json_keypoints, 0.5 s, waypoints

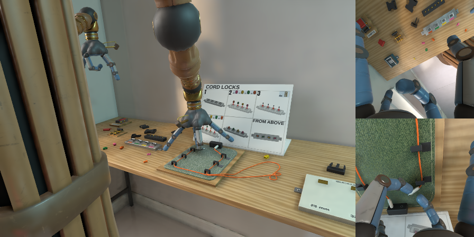R 545 -166 23, 2 -4 -100, 92 40 0, 19, tips 0 -19 163, 146 0 157, 0 20 163, -146 0 158. L 578 341 344, 0 0 -100, 0 -100 0, 195, tips 0 110 179, 144 0 159, 0 -110 179, 26 0 114. Base. Camera -325 -431 419, 89 36 -27, 36 -93 -8
{"right": {"points": [542.6, -160.6, 143.1, 526.9, -173.7, 23.2, 562.9, -158.0, 23.2], "thumb": [0.0, -19.4, 163.0], "index": [145.7, 0.2, 157.5], "middle": [0.3, 19.5, 162.7], "ring": [-145.8, 0.0, 157.8]}, "left": {"points": [577.9, 341.4, 463.6, 577.7, 233.6, 343.7, 577.6, 449.0, 343.5], "thumb": [0.0, 110.0, 178.8], "index": [144.4, 0.0, 159.1], "middle": [0.0, -109.9, 178.8], "ring": [26.0, 0.0, 113.9]}, "base": [0.0, 0.0, 0.000]}

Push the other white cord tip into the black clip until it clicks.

{"right": {"points": [542.5, -160.8, 140.8, 527.1, -173.1, 20.8, 563.5, -158.0, 21.1], "thumb": [0.0, -19.3, 163.1], "index": [145.4, 0.2, 158.1], "middle": [0.3, 19.4, 162.9], "ring": [-145.8, 0.0, 157.9]}, "left": {"points": [577.8, 341.6, 463.5, 577.8, 233.8, 343.6, 577.7, 449.2, 343.4], "thumb": [0.0, 109.8, 178.8], "index": [146.4, 0.0, 157.6], "ring": [26.1, 0.0, 113.6]}, "base": [0.0, 0.1, 0.000]}
